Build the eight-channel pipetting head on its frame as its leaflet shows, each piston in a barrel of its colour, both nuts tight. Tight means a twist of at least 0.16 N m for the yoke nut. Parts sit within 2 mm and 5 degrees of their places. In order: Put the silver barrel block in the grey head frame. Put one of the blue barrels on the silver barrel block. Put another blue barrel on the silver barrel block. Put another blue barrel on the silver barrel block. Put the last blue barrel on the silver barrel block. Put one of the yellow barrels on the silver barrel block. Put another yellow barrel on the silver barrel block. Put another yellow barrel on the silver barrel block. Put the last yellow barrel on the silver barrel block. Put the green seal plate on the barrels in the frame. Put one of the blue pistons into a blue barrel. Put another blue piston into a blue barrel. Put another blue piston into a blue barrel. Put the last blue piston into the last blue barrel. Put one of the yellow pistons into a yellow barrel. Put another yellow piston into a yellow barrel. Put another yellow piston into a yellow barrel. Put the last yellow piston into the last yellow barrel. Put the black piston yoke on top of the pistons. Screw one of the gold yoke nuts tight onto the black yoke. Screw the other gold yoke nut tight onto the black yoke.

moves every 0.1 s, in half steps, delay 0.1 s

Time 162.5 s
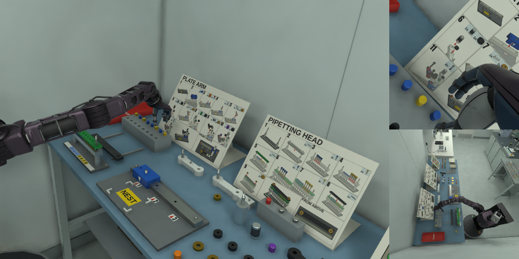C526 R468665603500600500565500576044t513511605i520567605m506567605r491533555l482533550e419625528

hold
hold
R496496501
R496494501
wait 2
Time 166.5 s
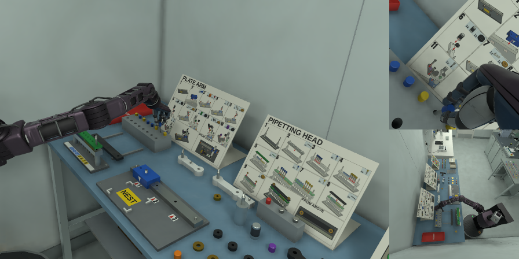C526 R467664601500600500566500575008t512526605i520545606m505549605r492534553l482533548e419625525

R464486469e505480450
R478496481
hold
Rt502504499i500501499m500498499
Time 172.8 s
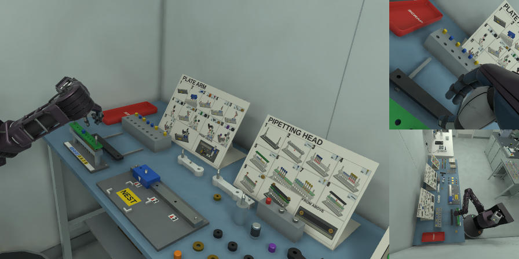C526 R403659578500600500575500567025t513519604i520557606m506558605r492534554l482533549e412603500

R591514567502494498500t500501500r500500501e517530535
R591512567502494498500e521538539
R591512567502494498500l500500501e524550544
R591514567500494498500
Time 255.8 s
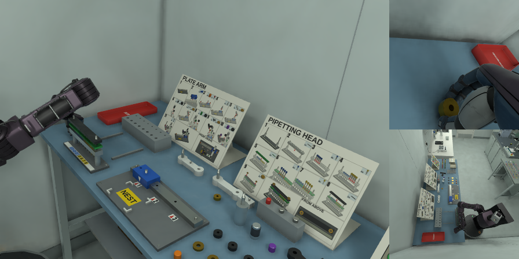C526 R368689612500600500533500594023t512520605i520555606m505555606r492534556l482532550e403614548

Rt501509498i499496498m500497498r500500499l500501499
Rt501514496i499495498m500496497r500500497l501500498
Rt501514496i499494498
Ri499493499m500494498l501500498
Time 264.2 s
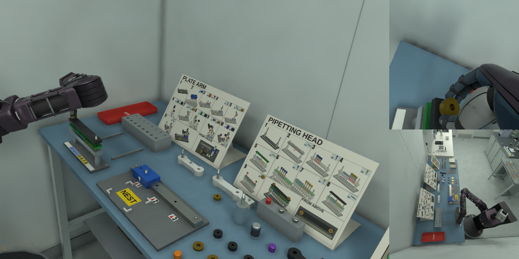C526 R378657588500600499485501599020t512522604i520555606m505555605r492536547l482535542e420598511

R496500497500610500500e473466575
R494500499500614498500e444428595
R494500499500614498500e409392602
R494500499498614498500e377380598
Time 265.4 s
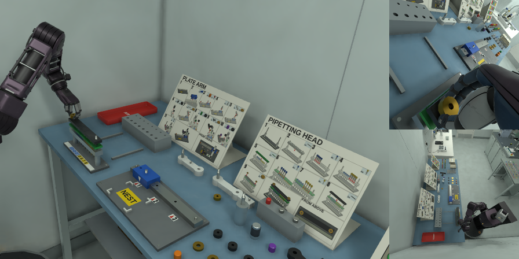C526 R378657587500600500581500441020t513522604i520555606m505554605r492536547l482535542e376569552

R496500499500532500500
hold
Rt501509498i499492498m500496499
Rt501508499
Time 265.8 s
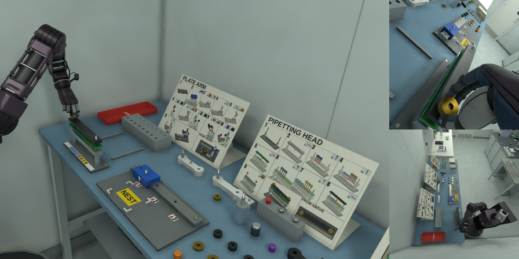C526 R378657587500600500565500424020t513522604i520555606m505554605r492536547l482535542e375571555

R498500502500498500500t500505499i499496499m500498499
R498500502500494500500t500501500i500499500m500499500e492496501
R498500502500472500500t500498500i500502500m500502500
R498500502500432500500t500496500i500504500m500504500
R500500502500398500500t500492500i500508500m500509500r500500501l500500501
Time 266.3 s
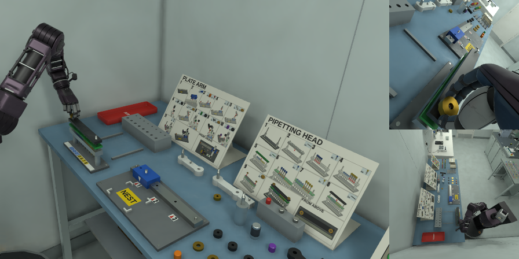C526 R378657587499600500575500434023t513521605i520557606m505556606r492536547l482535542e374570555

R498498502500382500500t500494500i499508499m500509499r500498503l500499503
R498498500500382500500t500497500i500505500m500506500r500499503l501498505e556490449
R498498500502382500500i500501500m500502500r500498505l500499503e587508442
R500500500502384500500i500499500m500499500r500500503l500499504
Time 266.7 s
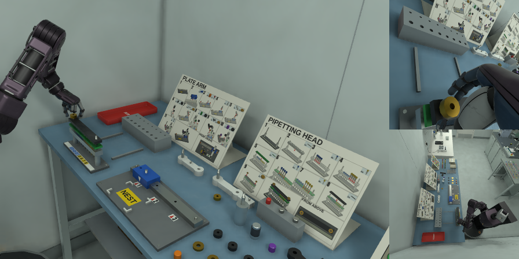C526 R378657588499600499600501508037t513515605i520565606m505565605r492535550l482534546e379566547

R498500500502382500500r500500503l500499503e608538422
R496500499500380500500r500500502e636578408
R498500500502382500500e640608399
R502500500502384500500r500500502e614610397
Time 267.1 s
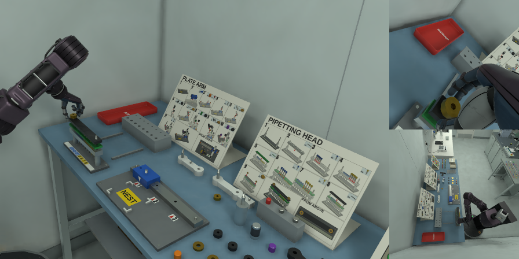C526 R377657588500600499561501579036t513515605i520564605m505564605r492534554l482533549e401574532

R502500500502388500500l500500501
R500500500500394500500r500500501
R498500502500404500500
R499498504500414502500e522538473
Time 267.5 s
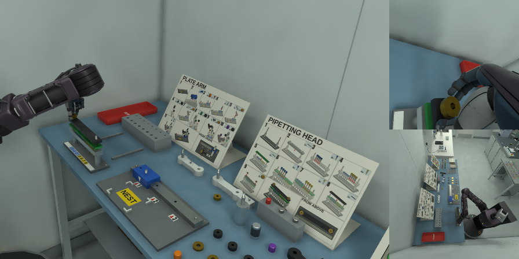C526 R377657587501600499489501599036t513515605i520564605m505564605r492534555l482533550e417590514

R501500504500418502500e528564490
R502500500500414502500
R500500500502410502500
R498500502502398500500
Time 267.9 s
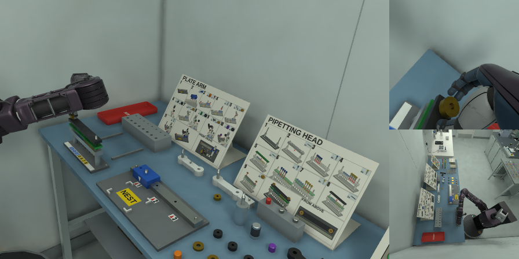C526 R378657587500600499436501577036t513515605i520564605m505564605r492534555l482533550e421599512

R496500501500388500500e497536566
R496500501500382500500
R496500501500382500500e478510586
R498500500500414500500e476494567
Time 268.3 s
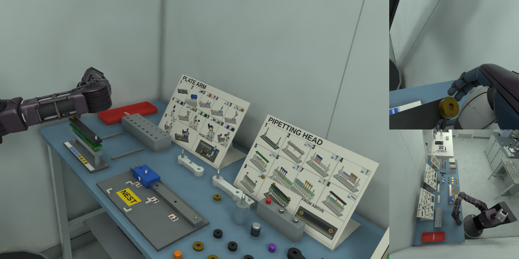C526 R378657588500600500401500510036t513515605i520564605m505564605r492534555l482533550e421608523

R498498500500458500500
hold
R498500498
hold
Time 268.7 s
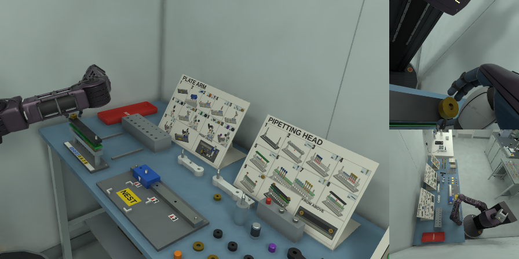C526 R378656588499600500402499481036t513515605i520564605m505564605r492534555l482533550e418607532

hold
R498500500500500498500t500503500i500497500m500498500
R498500500500498498500t500506500i500494500m500494500e498490500
R498500500500500498500t500506499i500497499m500498499l501500499e496482499
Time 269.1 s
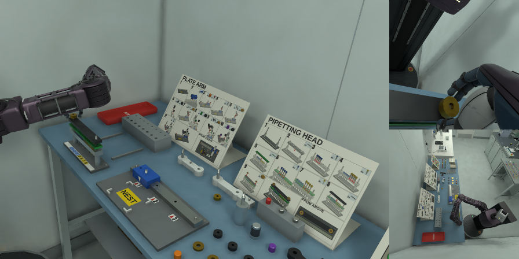C526 R378657588500600500402500481034t513516605i520562605m505563605r492534555l482533550e418607532

Rt500504500i500496500m500496500l501500500e496484499
R496498499t500504500i500495500m500495500
R496498497500506500500i500497500m500496500
R498498500500540500500t500501500m500495500
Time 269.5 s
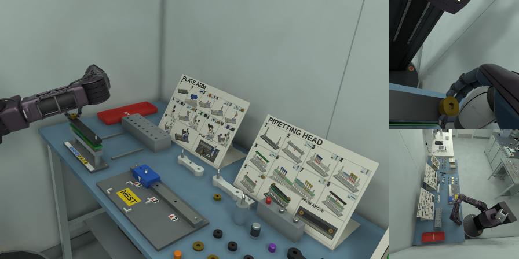C526 R378657588500600500402501482024t513521605i520557605m505557605r492534555l482533550e417605532

R498500500500580500500t500503499i500498499m500499499
R498498498500604500500t501508498i499495499m500497499r500500499l500500499
R498498498500608500500t502513496i499493498m500497498r500500497l500500498e511470423
R498498500502608500500t503513497m500495499
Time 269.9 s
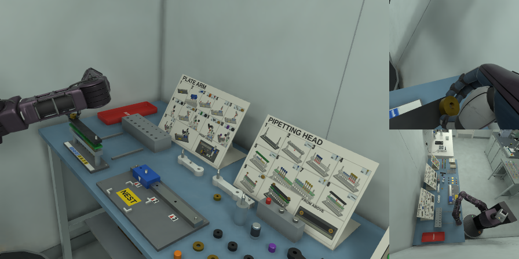C526 R378657588501600499410501544021t512523604i520557605m505556605r492534554l482533549e421602519

R496498499502604500500m500494498l501500498e483430451
R496498499502592502500r500500498l501500498
R496498499500580502500i499493499r500500498e469428490
R494498499500574500500r500500498l500500498e482462497
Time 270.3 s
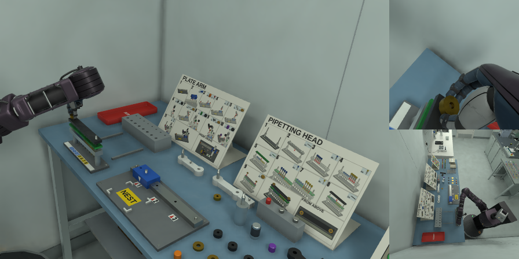C526 R378657588500600500450500587020t512523604i520556605m505555605r492534552l483533547e418591513

R494500499498578500500e501504504
R496498501500586500500r500500498l500500498e514534516
R498498502502594498500
R498498502502602498500
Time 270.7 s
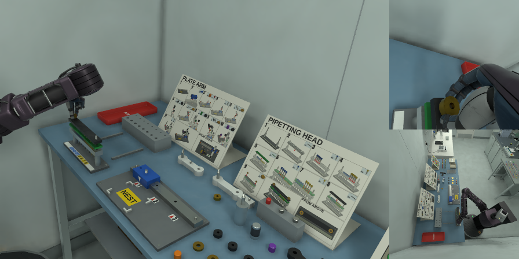C526 R378657587499600499503501600020t511523604i520556605m505555605r492534550l483533545e417589513

R496498501500608498500t504512496r499501498l500501499e460464585
R496498501498610500500e426434597
R496498501498612498500e389404597
R496498501498610498500e370406589
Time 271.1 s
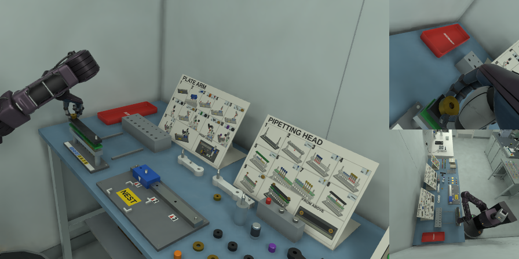C526 R378657587498600499569502572020t512523604i520556605m505555605r491535548l482534544e410583528

R498498502498612498500t505513497m500496499r500501499l500501499e374432577
R498498502500612498500
R498498502498610498500e423490560
R498498502498612500500e428496554
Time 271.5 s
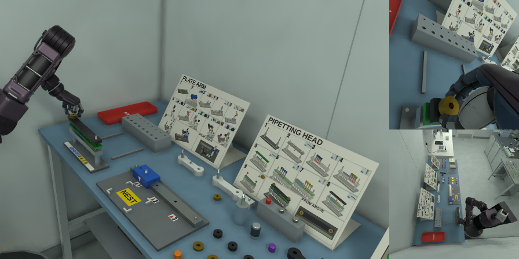C526 R378657587499600501600501504020t513523604i520556605m505555605r491536547l482535543e387569544

R497498504498612500500e433500547
R497498504498612500500
R498498502498590500500e477516531
R500498502498550500500
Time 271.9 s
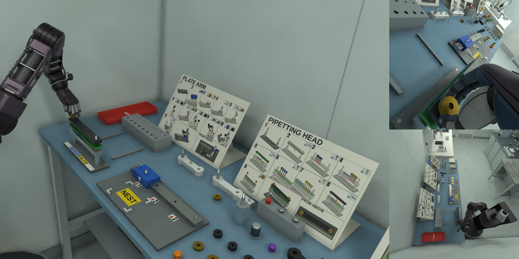C526 R378657587500600501575501434020t513523604i520556605m505555605r491536547l482535543e376570553

hold
hold
R498500502500496502500t504511497i499495498
R498500502500486502500t501504499i500498499m500499499
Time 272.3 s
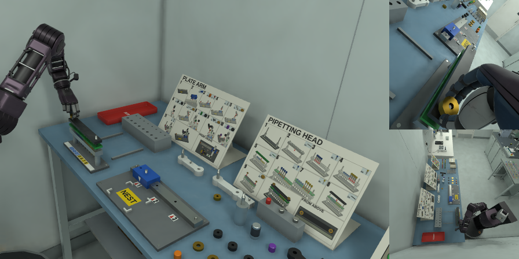C526 R378657588500600500566500425020t512523604i520556605m505555605r491536547l482535543e374571555

R500500502500448500500t500499500i500501500m500501500
R500500502498408500500t500497500i500503500m500503500
R498500500498384500500t500495500i500505500m500505500
R496500499498382500500t500493500i500507500m500507500r500498502l500498502e537480451
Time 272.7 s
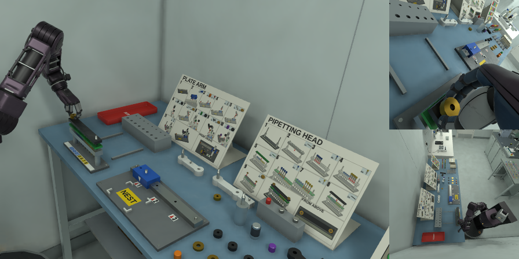C526 R378657588500600500591500460025t512520604i520558605m505558605r491536547l482535543e375568552

R496498499500382500500t500495500r500498505l500498504e575502444
R498498500500382500500i500503500m500503500r500498505l501498505
R498500500502382500500r500500503l501500502e605530428
R496500499500380500500r500500502l501500501e629562415
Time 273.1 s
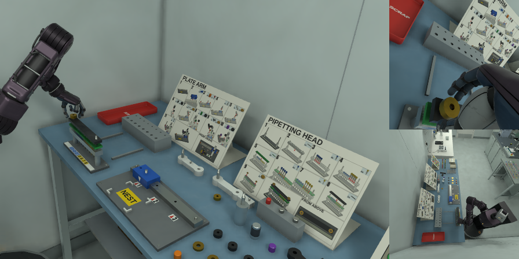C526 R378657588500600499592500540036t512515604i520564605m505564605r492533552l482533547e386567542

R498500500502380502500r500500502l500500501e641598401
R502500500502384500500e624610396
R502500500502388500500r500500502e586592405
R500500500500390500500l500500502
